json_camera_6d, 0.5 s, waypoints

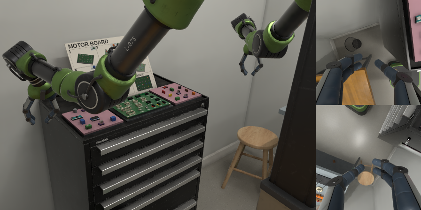R 446 -160 1446, -3 92 39, -94 -16 31, 18, tips 0 -18 145, 12 17 147, -12 17 147. L -408 49 1032, -26 85 46, 92 6 39, 28, tips 0 23 145, 12 -22 147, -12 -22 147. Base. Camera 593, 3 -90 -43
{"right": {"position": [0.446, -0.160, 1.446], "rotation": [-0.351, 0.357, -0.866, -0.936, -0.164, 0.312], "gripper": 0.018, "thumb": [0.000, -0.018, 0.145], "index": [0.012, 0.017, 0.147], "middle": [-0.012, 0.017, 0.147]}, "left": {"position": [-0.408, 0.049, 1.032], "rotation": [-0.307, -0.519, 0.798, 0.917, 0.063, 0.394], "gripper": 0.028, "thumb": [0.000, 0.023, 0.145], "index": [0.012, -0.022, 0.147], "middle": [-0.012, -0.022, 0.147]}, "base": [0.000, 0.000, 0.000]}

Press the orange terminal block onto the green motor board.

{"right": {"position": [0.446, -0.160, 1.446], "rotation": [-0.351, 0.357, -0.865, -0.936, -0.164, 0.312], "gripper": 0.018, "thumb": [0.000, -0.018, 0.146], "index": [0.012, 0.017, 0.147], "middle": [-0.012, 0.017, 0.147]}, "left": {"position": [-0.276, 0.036, 1.037], "rotation": [-0.506, -0.432, 0.746, 0.860, -0.189, 0.474], "gripper": 0.028, "thumb": [0.000, 0.023, 0.146], "index": [0.012, -0.022, 0.147], "middle": [-0.012, -0.022, 0.147]}, "base": [0.000, 0.000, 0.000]}
